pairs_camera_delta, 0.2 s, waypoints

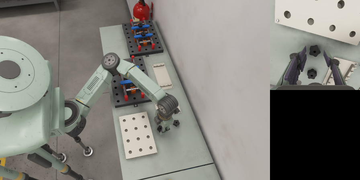R 142 198 1018, 0 55 84, -45 -75 49, 50. Base. Camera 1006, 0 -55 -84

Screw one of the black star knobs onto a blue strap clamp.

position x=+0 y=+6 z=+9 | base forward=+0 left=+0 turn_left=+0.0
